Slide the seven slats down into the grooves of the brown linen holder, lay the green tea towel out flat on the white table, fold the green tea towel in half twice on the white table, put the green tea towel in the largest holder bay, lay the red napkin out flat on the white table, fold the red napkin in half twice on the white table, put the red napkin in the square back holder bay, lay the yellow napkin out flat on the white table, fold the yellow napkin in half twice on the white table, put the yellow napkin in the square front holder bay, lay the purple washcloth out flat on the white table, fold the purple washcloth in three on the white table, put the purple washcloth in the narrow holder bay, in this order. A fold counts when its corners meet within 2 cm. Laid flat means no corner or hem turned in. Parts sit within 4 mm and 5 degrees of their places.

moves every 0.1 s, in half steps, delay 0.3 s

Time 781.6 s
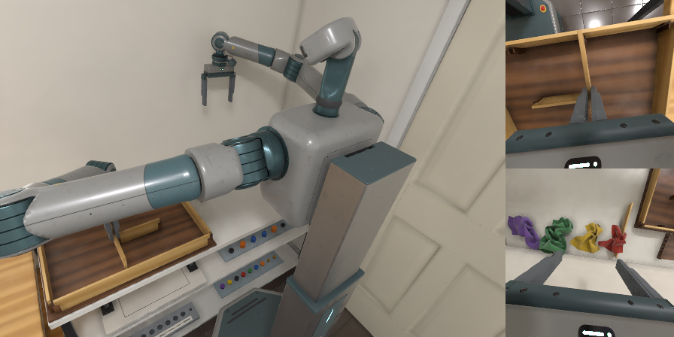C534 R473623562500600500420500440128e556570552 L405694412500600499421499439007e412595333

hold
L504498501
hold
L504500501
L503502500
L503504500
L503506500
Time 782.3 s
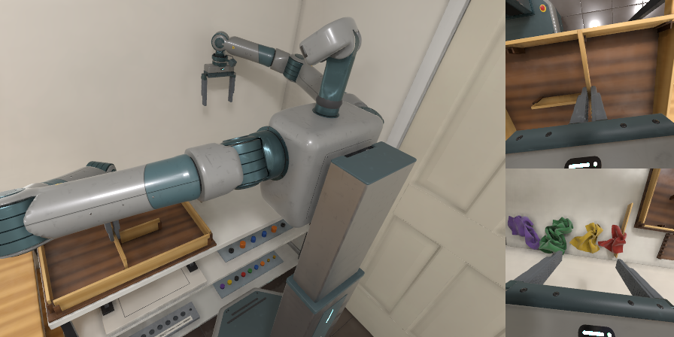C534 R473623562500600500420500440128e556570552 L405695412500600500421499439007e412595333

L504508501
L503508500
L503508500
L503508500503500500500
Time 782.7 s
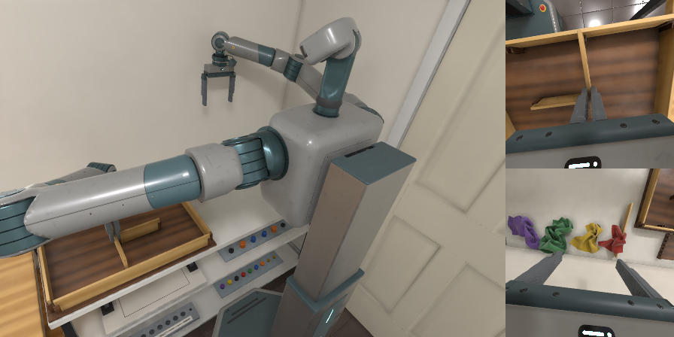C534 R473623562500600500420500440128e556570552 L405696412500600499421499439007e412595333

L503508500
L503506500
hold
hold
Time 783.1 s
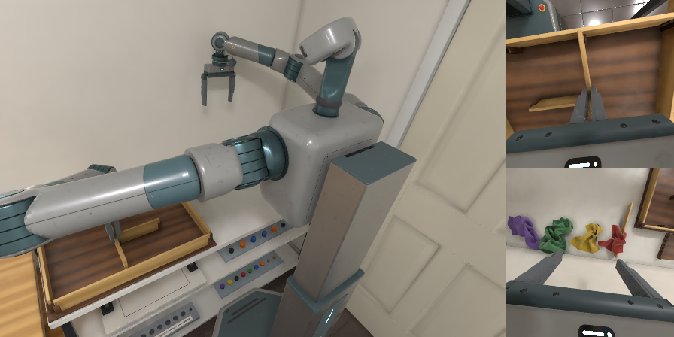C534 R473623562500600500420500440128e556570552 L405698412500600500421499439007e411596334

hold
hold
hold
L503496502
hold
